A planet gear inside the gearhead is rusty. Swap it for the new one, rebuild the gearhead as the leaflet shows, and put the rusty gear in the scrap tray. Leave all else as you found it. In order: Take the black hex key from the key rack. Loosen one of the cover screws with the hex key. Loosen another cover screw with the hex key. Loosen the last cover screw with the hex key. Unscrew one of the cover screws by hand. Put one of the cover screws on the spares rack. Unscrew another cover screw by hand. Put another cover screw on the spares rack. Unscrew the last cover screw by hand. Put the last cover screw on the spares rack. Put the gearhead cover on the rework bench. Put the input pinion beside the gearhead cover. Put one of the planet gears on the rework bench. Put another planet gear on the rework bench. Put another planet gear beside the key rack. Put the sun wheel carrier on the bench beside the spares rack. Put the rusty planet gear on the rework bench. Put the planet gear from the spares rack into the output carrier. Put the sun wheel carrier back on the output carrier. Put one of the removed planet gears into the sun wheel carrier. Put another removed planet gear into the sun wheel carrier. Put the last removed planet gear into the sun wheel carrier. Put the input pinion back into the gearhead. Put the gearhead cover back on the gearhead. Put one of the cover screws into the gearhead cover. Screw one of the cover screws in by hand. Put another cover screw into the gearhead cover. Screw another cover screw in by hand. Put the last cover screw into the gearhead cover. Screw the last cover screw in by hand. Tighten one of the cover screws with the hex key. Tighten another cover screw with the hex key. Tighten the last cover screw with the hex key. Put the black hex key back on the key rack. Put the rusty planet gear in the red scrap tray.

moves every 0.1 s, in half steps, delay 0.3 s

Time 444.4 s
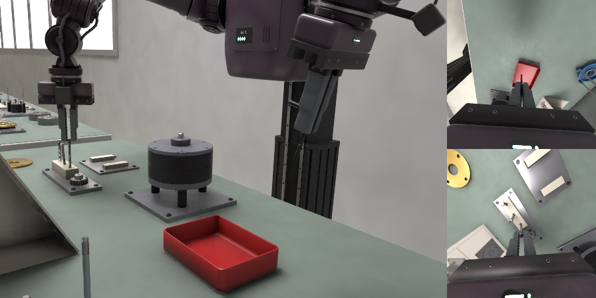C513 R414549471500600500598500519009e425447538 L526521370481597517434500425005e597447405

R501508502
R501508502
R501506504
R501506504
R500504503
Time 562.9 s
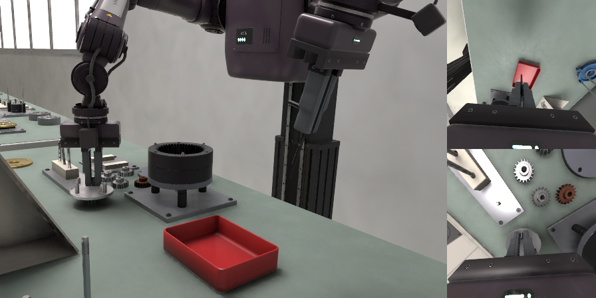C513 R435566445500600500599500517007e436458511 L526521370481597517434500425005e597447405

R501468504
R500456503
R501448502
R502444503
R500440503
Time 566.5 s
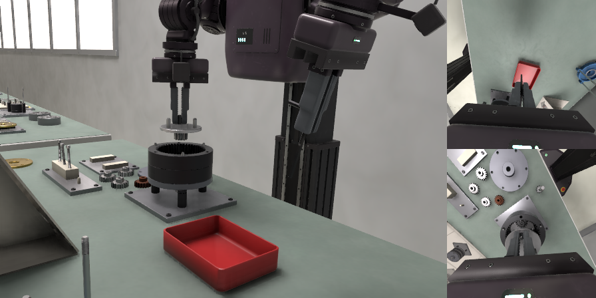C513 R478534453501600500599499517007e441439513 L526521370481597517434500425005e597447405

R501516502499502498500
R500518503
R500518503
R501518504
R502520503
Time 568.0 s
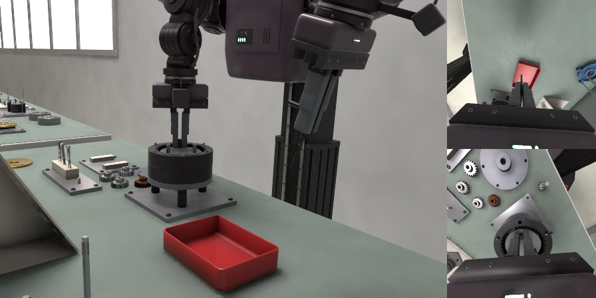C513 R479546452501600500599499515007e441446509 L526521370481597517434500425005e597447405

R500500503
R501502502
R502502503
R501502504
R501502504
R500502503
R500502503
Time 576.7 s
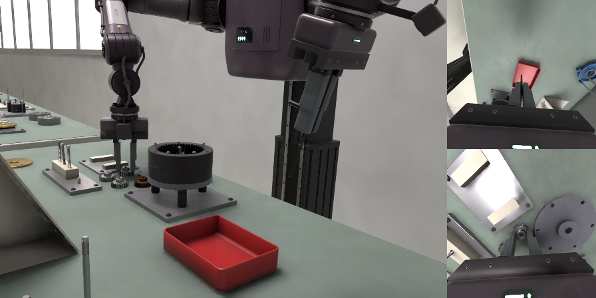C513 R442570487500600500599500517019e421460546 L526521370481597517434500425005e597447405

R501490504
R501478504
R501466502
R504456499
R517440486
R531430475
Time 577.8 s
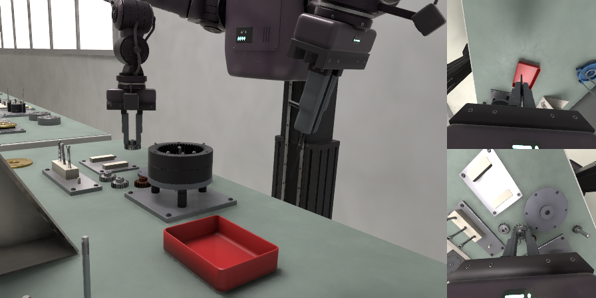C513 R448550481500600500599500517017e422451545 L526521370481597517434500425005e597447405

R556464448e536466433
R559468445e543462432
R560472447
R555488453
R547502457
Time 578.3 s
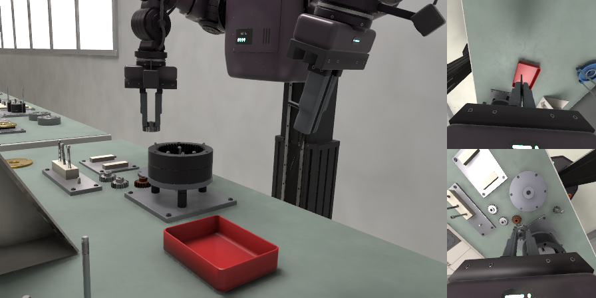C513 R461538469500600500599500517017e429443531 L526521370481597517434500425005e597447405

R545508457
R543510461
R528514478
R511518494
R500518503
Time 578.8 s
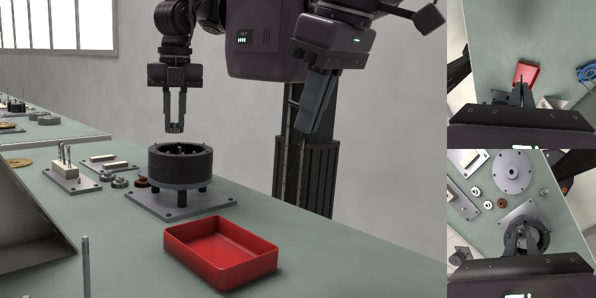C513 R475536455500600500599500517017e439441515 L526521370481597517434500425005e597447405

R497514505
R498506504
hold
hold
hold
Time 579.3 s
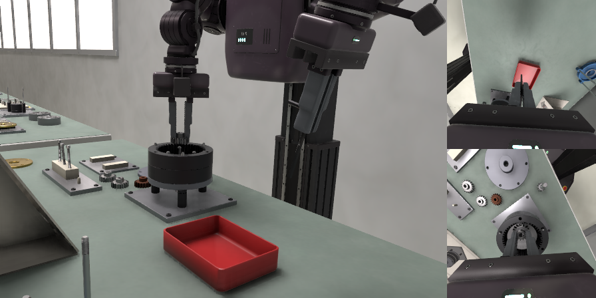C513 R479541452500600500599500517017e441444510 L526521370481597517434500425005e597447405

hold
R500502503
R500504503
R500506503
R500506503
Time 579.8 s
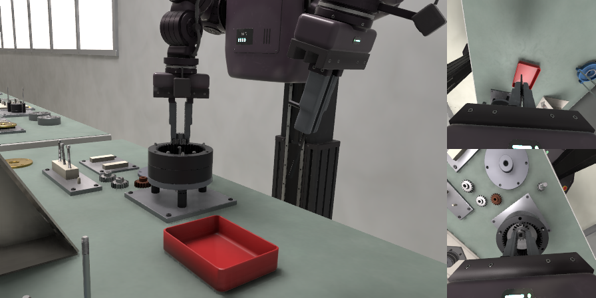C513 R479541452500600500599500517017e441444510 L526521370481597517434500425005e597447405

R501506502
R502506503
R501506504
R498504504
R501506504
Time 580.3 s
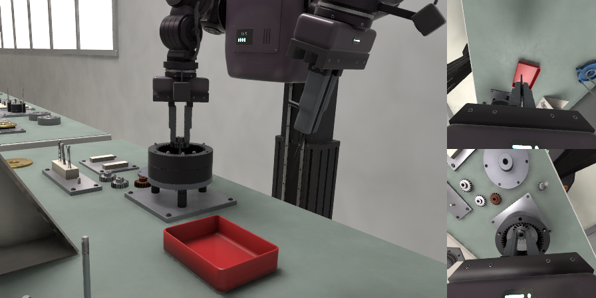C513 R479543452500600500599500517017e441445510 L526521370481597517434500425005e597447405

R501506504
R501508504
R501506504
R501504504
R501504504
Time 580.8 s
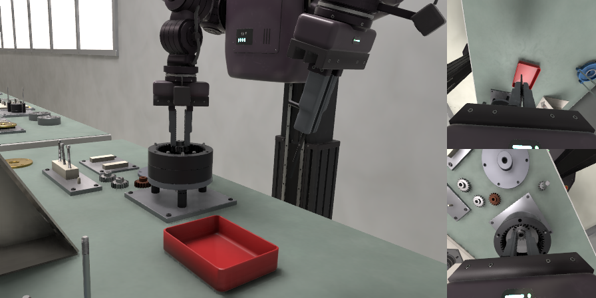C513 R479545452500600500599500517017e441446509 L526521370481597517434500425005e597447405

R501504504
R501502504
R500502503
R500504503
R500504503
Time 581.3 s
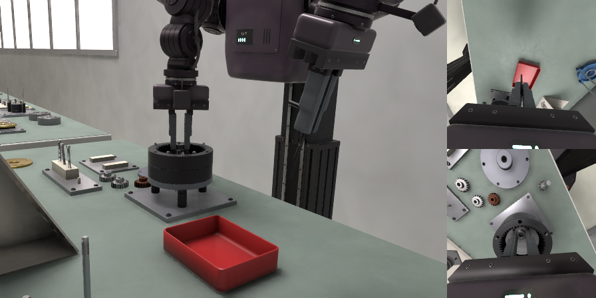C513 R479547452500600500599500517017e441447509 L526521370481597517434500425005e597447405

hold
R500502503
hold
R500498503
hold
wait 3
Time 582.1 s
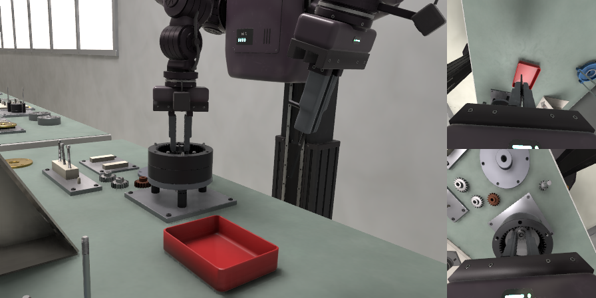C513 R479548452500600500599500517017e441448509 L526521370481597517434500425005e597447405

hold
R501500504500500500515
R501500504500500500506
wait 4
R501498502
R501494502
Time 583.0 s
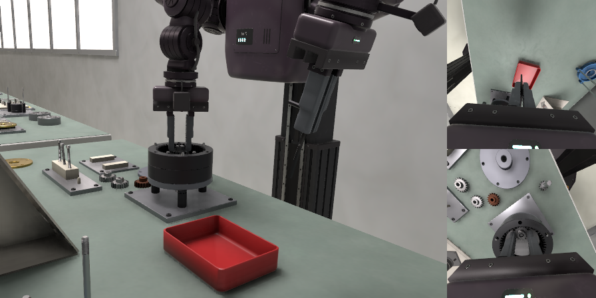C513 R479548452500600500599500517023e441448509 L526521370481597517434500425005e597447405

R501490502
R501484504
R499480506
hold
R500496503
hold
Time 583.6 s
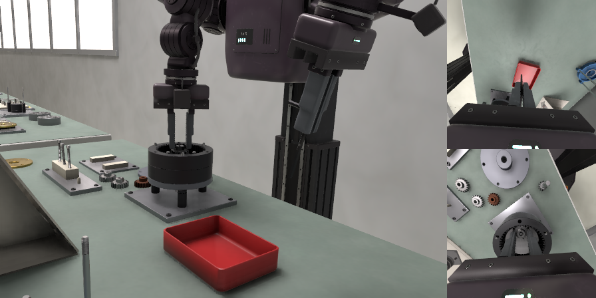C513 R479546452500600500599500517023e441447509 L526521370481597517434500425005e597447405

hold
R500480503
R498464504
R486466508500508500500
R473476517500520500500
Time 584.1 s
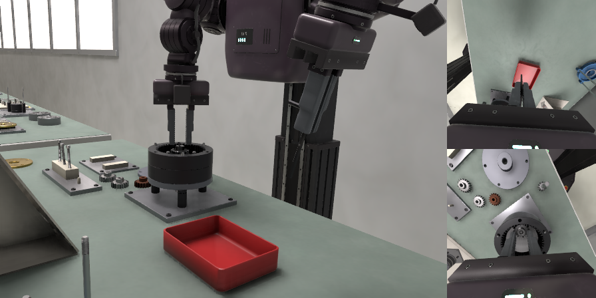C513 R479544452500600500599500517023e441446509 L526521370481597517434500425005e597447405

R463488524500528500500
R459498525500530500500
R457502527500530500500
R457502527501530502500e486492527
R457502527501532502500e491482527
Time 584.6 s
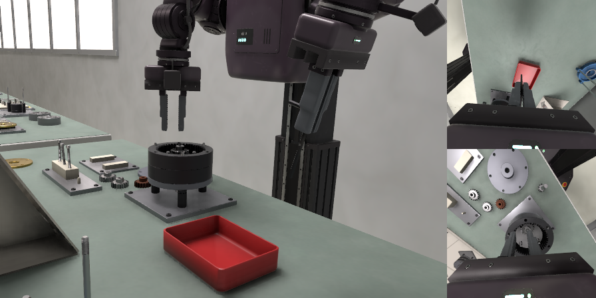C513 R474537455500600500600500504023e437443515 L526521370480597517434500425005e597447405

R457500527500532500500
R457500527500530500500
R456502528500530500500
R454514529500532500500
R453528530500532500500
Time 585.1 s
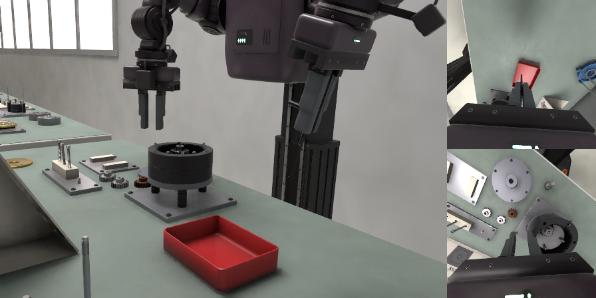C513 R461538461500600500597500474023e432442524 L526521370480597517434500425005e597447405

R453536530498530501500e483518527
R451538532498530501500
R452538533500530500500
R451540532500532500500
R451540532500530500500
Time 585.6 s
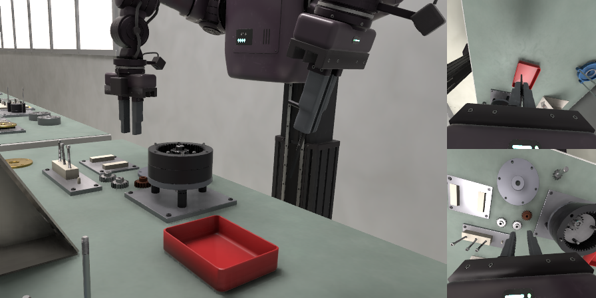C513 R448544468500600500585500447023e427446533 L526521370481597517434500425005e597447405

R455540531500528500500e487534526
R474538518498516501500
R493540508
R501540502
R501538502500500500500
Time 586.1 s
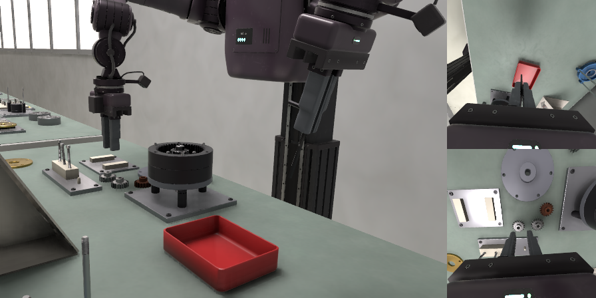C513 R435555476500600500566500425023e423453542 L526521370481597517434500425005e597447405

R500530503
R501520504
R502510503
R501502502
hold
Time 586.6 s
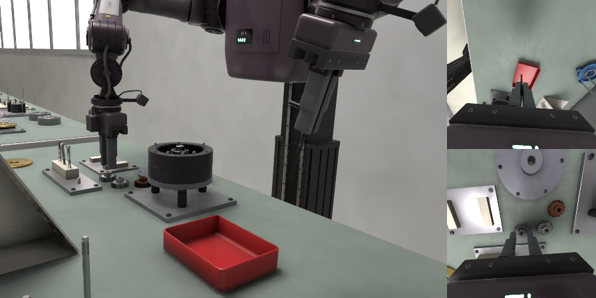C513 R434566477500600500565500424023e422459540 L526521370480597517434500425005e597447405

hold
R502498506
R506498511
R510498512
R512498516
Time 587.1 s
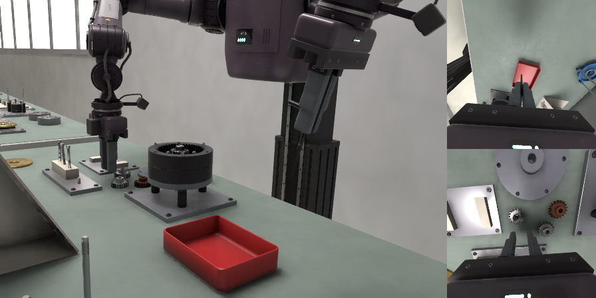C513 R434567477500600500565500424023e422460540 L526521370480597517434500425005e597447405

R515498519
R516500520
R516500520
R516498520
R514498517
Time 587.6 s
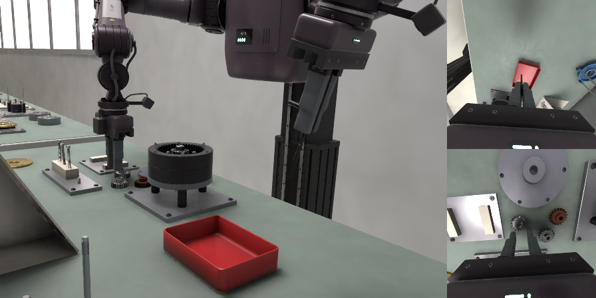C513 R437567480500600500565500424023e421460542 L526521370481597517434500425005e597447405

R511498514
R507500509
R505500506
hold
R501498504
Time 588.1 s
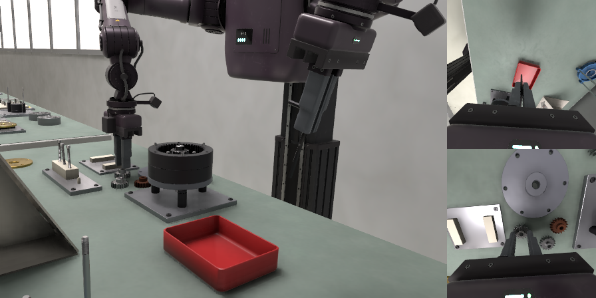C513 R441567484500600500565500424023e421460545 L526521370481597517434500425005e597447405

hold
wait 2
R498502501
R498504501
R498506501
R500508503
